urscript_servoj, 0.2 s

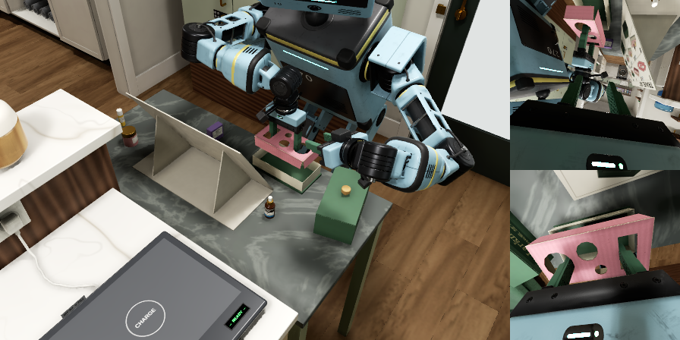R joints 131 2 -93 103 -81 83 -80, 373 84 118, 0 4 -100, 1 -100 -4, 75. L joints 97 56 -40 89 141 -98 118, 470 256 280, -29 -86 -42, 95 -32 0, 45. Torso joints 355. Base. Camera 1226 692 1022, -54 -46 -70, -65 76 0
servoj([2.2909, 0.0280, -1.6169, 1.7981, -1.4080, 1.4493, -1.3908]) # right
rq_move(80) # right
servoj([1.6930, 0.9697, -0.6951, 1.5501, 2.4532, -1.7128, 2.0644]) # left
rq_move(151) # left
set_torso([0.355])
set_base([0.000, 0.000, 0.0000])

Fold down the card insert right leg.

servoj([2.2595, 0.0120, -1.6501, 1.7892, -1.4341, 1.4384, -1.4044]) # right
rq_move(103) # right
